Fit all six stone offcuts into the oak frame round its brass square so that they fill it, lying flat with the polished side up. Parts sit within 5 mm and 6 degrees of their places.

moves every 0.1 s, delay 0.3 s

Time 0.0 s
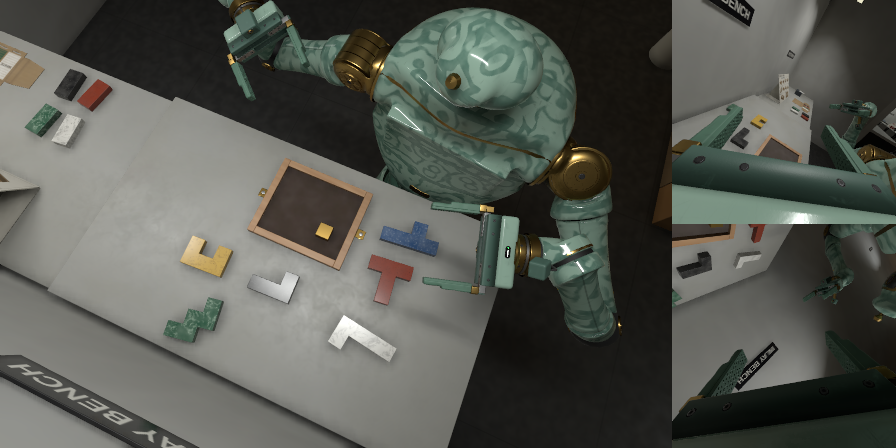C572 R478653368539514409587461531110e465715438 L542653292401507515512476596110e637705263

hold
R501497501 L501497501
R501491502e499493498 L501490502e504489502
R501483502e500485498 L501482502e507480505
R502476502499500501500e500478500 L502475502499500501500e508474506
R502472502e497473501 L502472501e504471504
R500474500500500500500e498474501 L500475500e503473504
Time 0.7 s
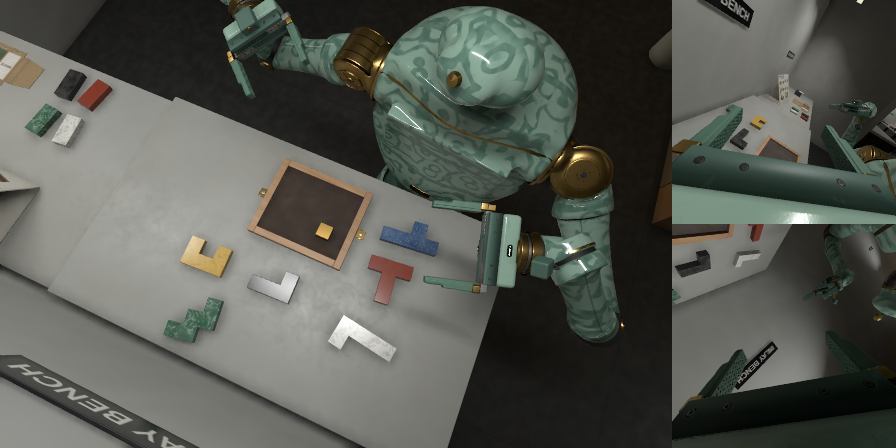C572 R478649369539514409587461531110e465711437 L542649293401507515513476596110e638701263

R499477499e500476502 L499477500e504475505
R500479500e502479502 L500480500e505478506
R501479501e502479502 L501479500e504478506
R500479500e502479502 L500479499e504478505
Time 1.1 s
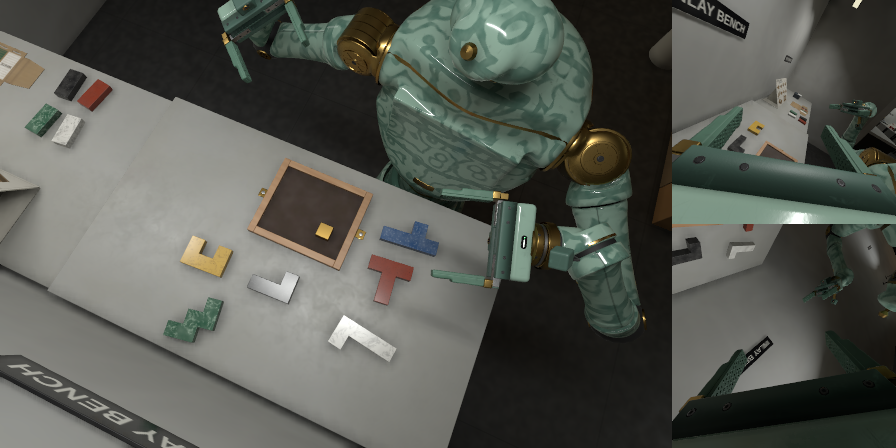C572 R479638369539513409587462532110e464701438 L542638293401506515513477596110e640689265

R499480499e501479502 L500480499e504477505
R499482499e502481502 L500483499501500499500e505480505
R500488499e505486501 L500489499e507484507
R500495499e504494500
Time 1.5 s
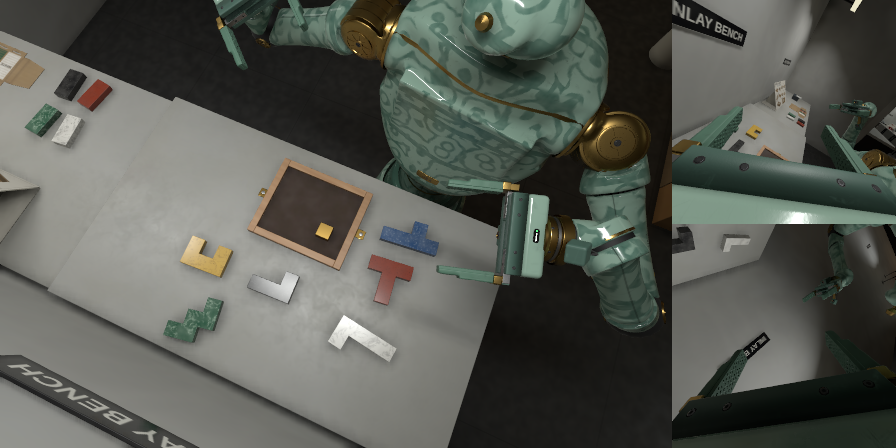C572 R478629369539513409587462532110e464692439 L542630293401506515513477596110e641680267

R500500500501500499500 L500500500
hold
hold
hold
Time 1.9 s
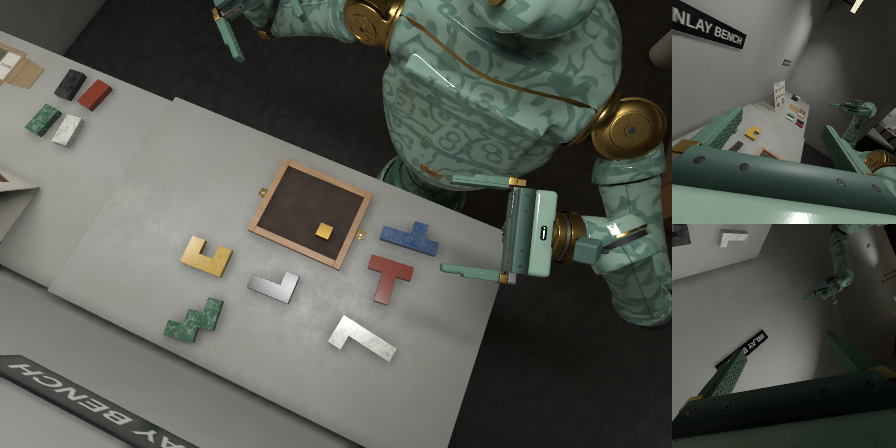C572 R478627368539514409587461531110e466688439 L542627292401507515513476596110e643676269

B500499500
B499494503
R500499500 B498485507
B498475511
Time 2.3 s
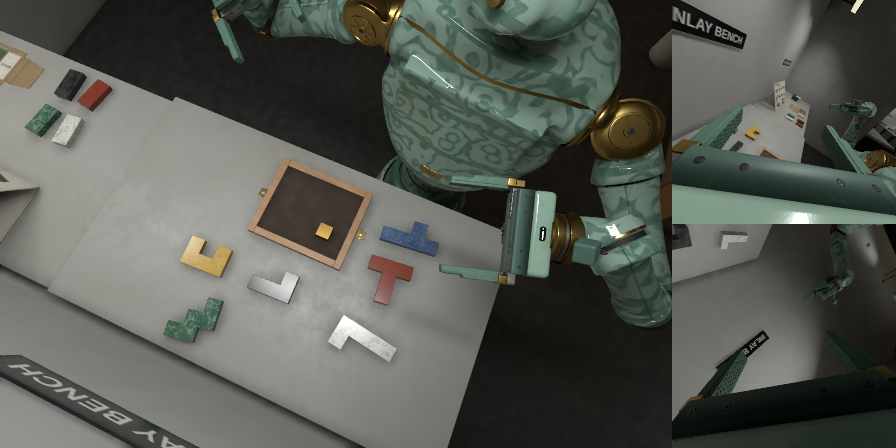C572 R478627368539514409587461531110e465688439 L542627292401507515513476596110e643676269

B497467514
B496461518
B496456520
B496453521
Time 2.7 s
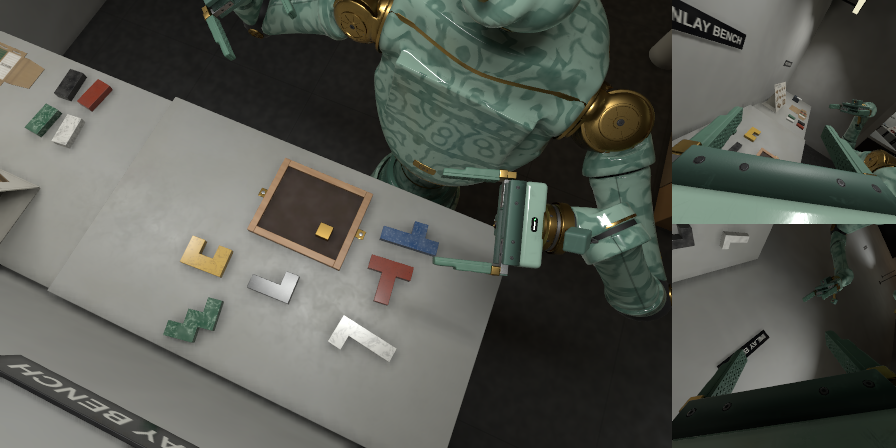C572 R471626371542514410586461534110e456688441 L537627297401507512510476596110e639676277

B496452521
B496454521
B496458519
B496464516
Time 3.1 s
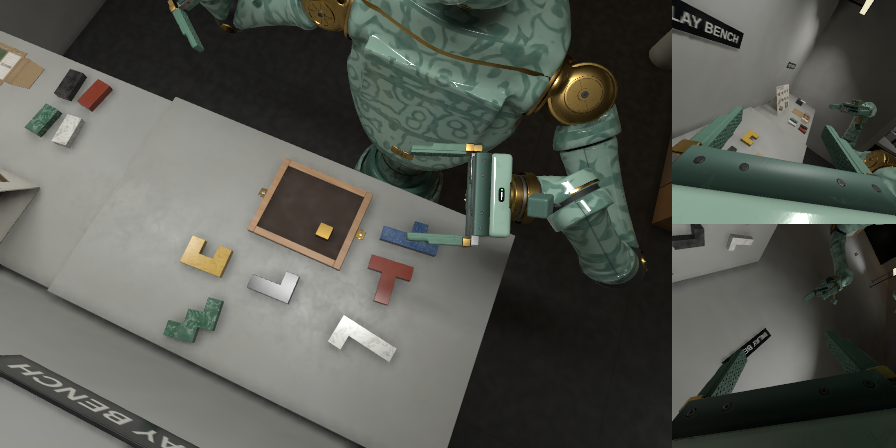C572 R457626376547514413583461539110e438688445 L527627306400507506504476597110e630676292

B497472512
B498481508
B499490504
hold
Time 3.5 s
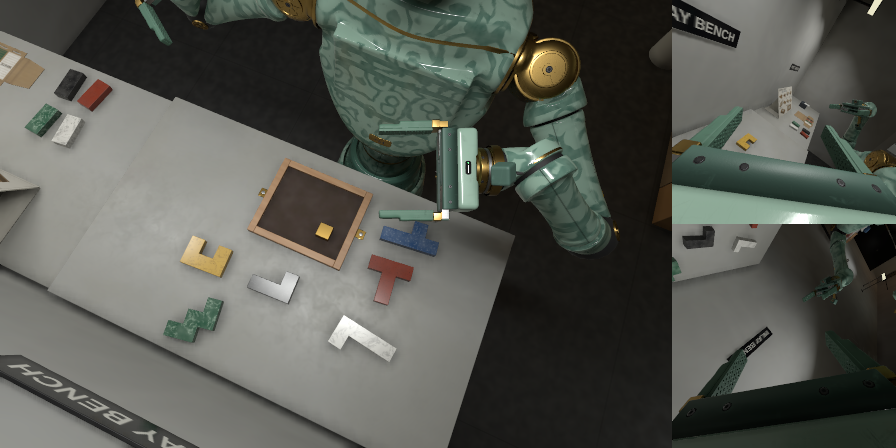C572 R445627380551514415581461543110e423688447 L518627313400507501499476597110e622676303

hold
hold
hold
hold
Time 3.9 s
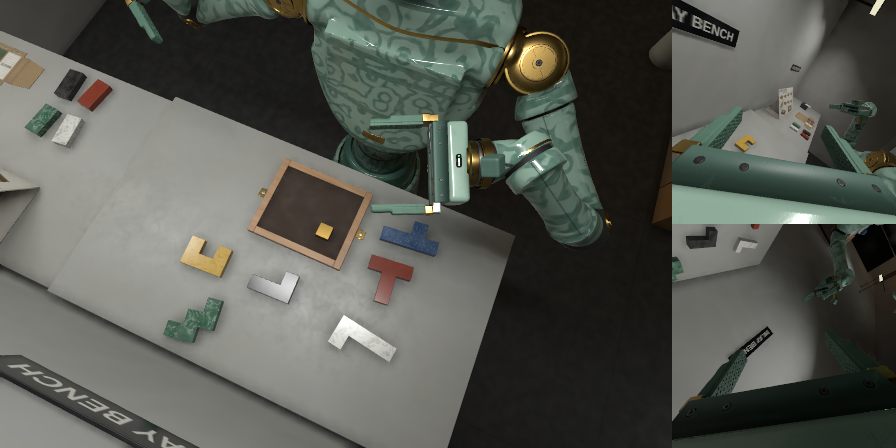C572 R443626380552514416581461543110e420688448 L517627313400507500499476597110e620676305

R501499500
R501497499499498498500
R501494497497496494500
R501491496496495491500e501505496
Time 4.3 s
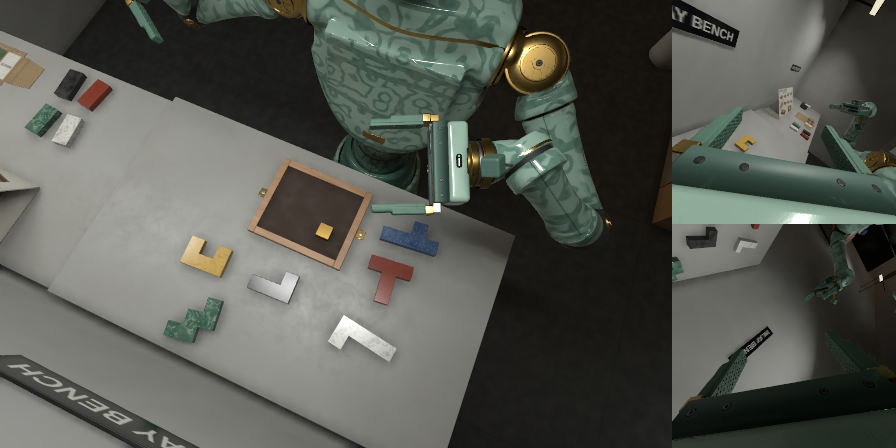C572 R443626380552514416581461543110e420688448 L517627314400507500499476597110e620676305

R501487494495493488500e501505495
R500483493493491484500e502507492
R498479492492490479500e502509490
R493476491491489475500e503511488
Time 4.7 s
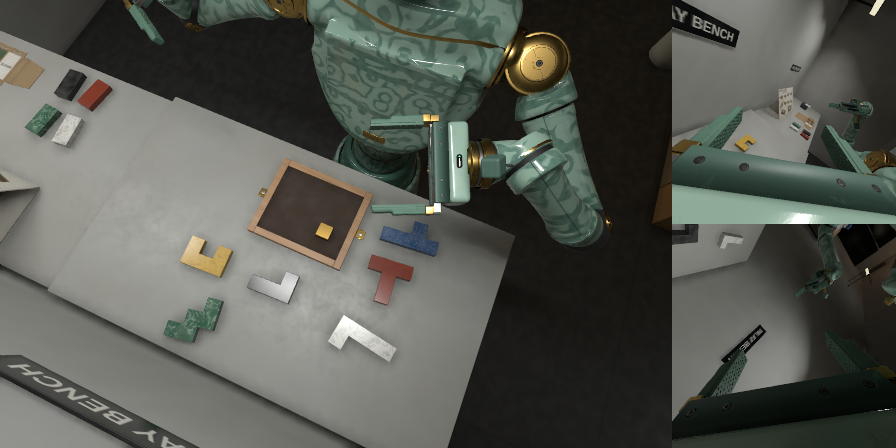C572 R444623378559503419572454551110e420689446 L517627313400507500499476597110e620676305

R487474488491488470500e503512485
R480473485492488465500e504512483
R471474481494487461500e505513481
R460478474496487456500e505513479
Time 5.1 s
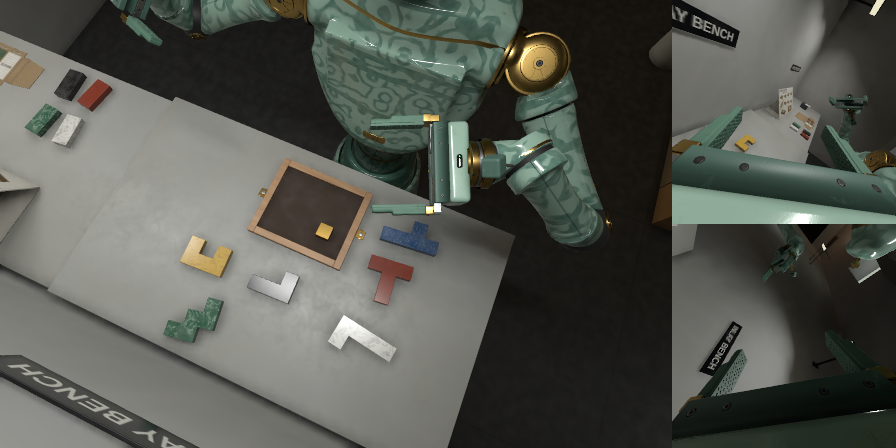C572 R441613374567472431544440567110e421693441 L517627313400507500499476597110e620676305

R451487464499487452500e506514477
R444499453503487449500e507514476
R441515440508487446500e508513474
R444534426513486445500e509512473
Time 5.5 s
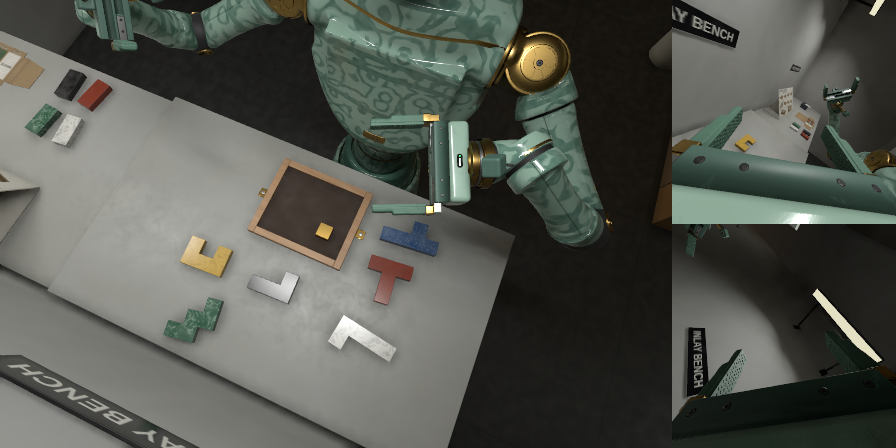C572 R425604363549432446489433574110e423698432 L517627314400507500499476597110e620676305

R453548418517485445500e509510473
R467557416521484447500
R481565417524485450500
R490572420527489456500
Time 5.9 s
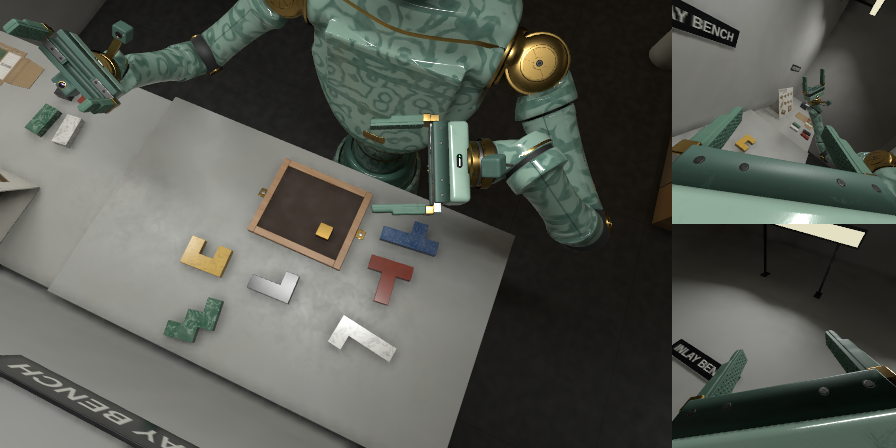C572 R402615334502421438429456555110e426702421 L517627313400507500499476597110e620676305

R499578425530492462500e506501471
R511582433532493467500
R526583440534492471500
R537581450535491474500
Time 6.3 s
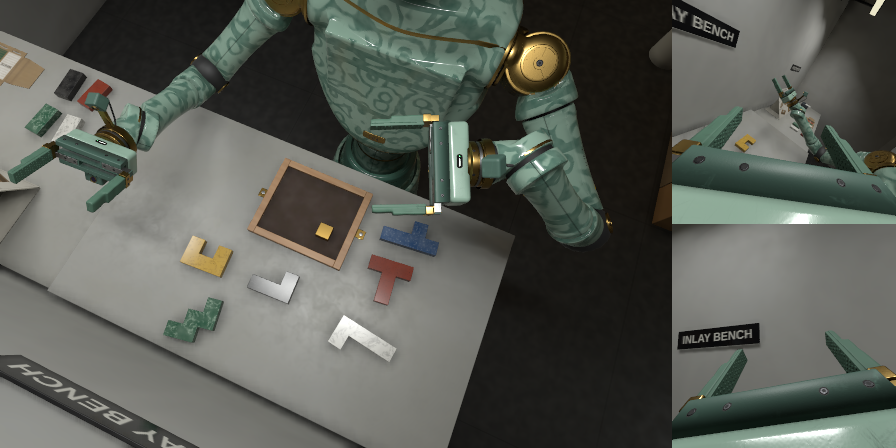C572 R397644300474457413405496530110e429703408 L517627313400507500499476597110e621676305

R543577462535492479500
R538569474534494486500e507493472
R530560484532496492500e507492473
R525551492530497496500e506490475
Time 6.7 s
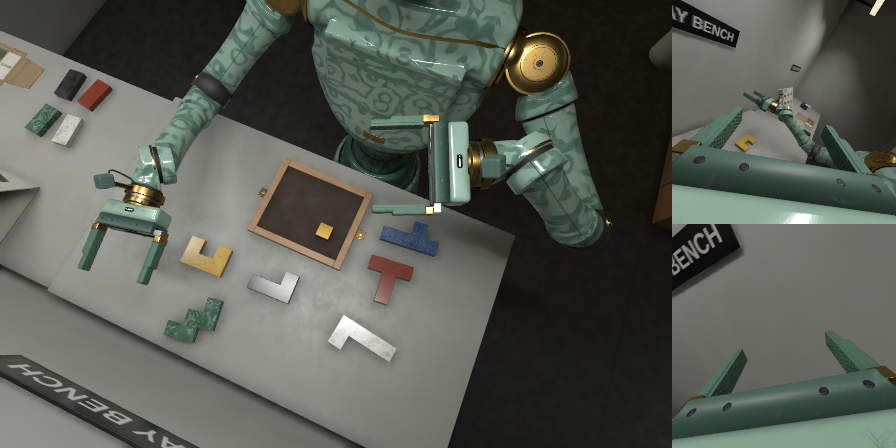C572 R410678278479512403405520523110e431702396 L517627313400507500499476597110e620676305

R522543498528497498500e505490476
R520535503526497500500
R517529506524497501500
R514523507521497502500
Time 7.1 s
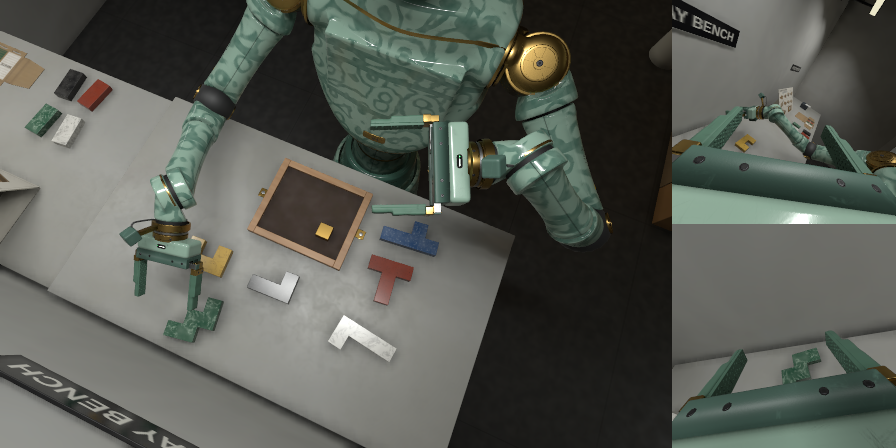C572 R421701273486553416405517526110e434698386 L517627313400507500499476597110e621676305

R511518508517497502500
R508513508514498502500
R506509507512498502500
R504506505509499502500
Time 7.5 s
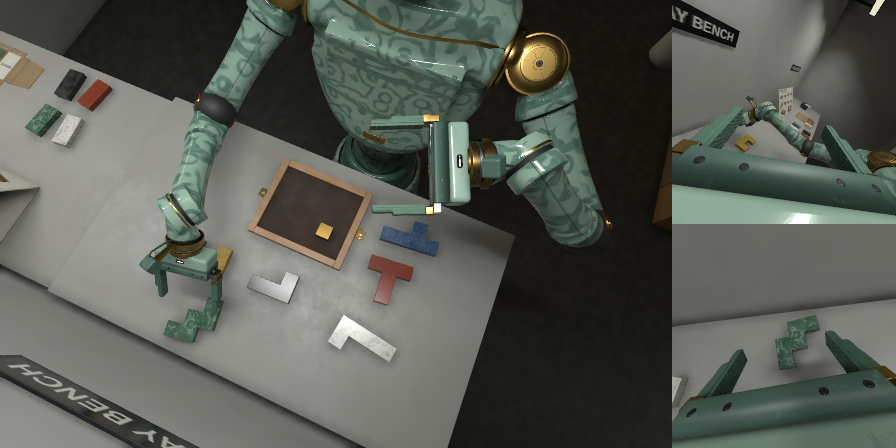C572 R428711275488575435403506525110e437695379 L517627313400507500499476597110e620676305

R503504503506499502500
R502502502
hold
hold
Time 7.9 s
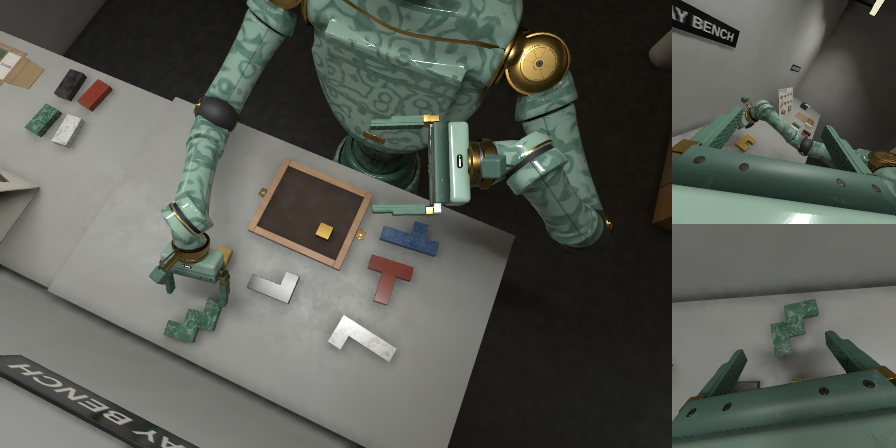C572 R430715277487583446403500524110e438693376 L517627313400507500499476597110e620676305

hold
hold
hold
R500499501
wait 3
R498510494500500500481
R495521487500501500500
R493530482
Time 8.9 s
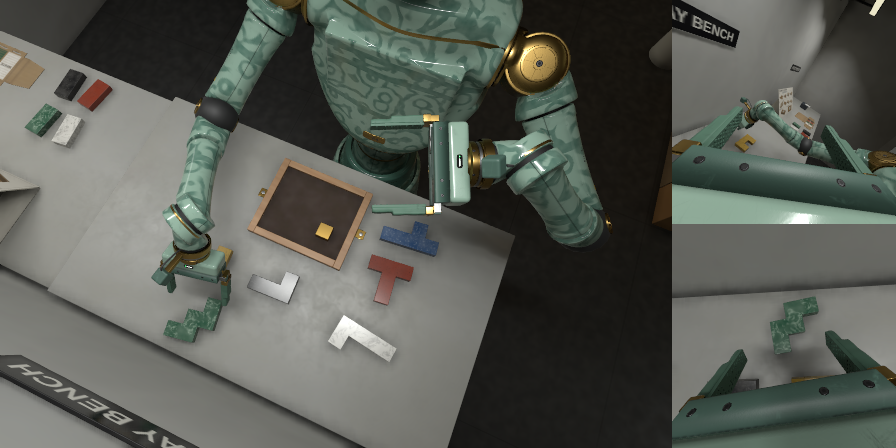C572 R430715278487583446403500523110e438693376 L517627313400507500499476597110e620676305

R493533480
R493531482499501500500
R494526485
R496520489
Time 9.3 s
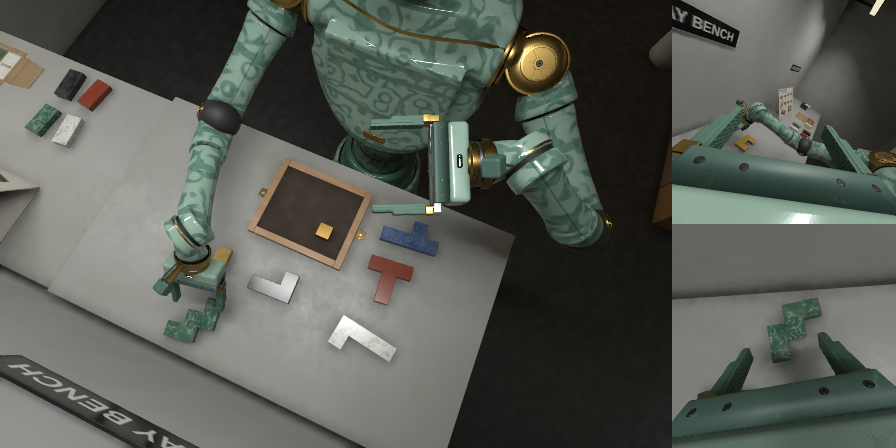C572 R428724272487583447403500524091e442692371 L517627313400507500499476597110e620676305

R497513492
R498506496
hold
hold
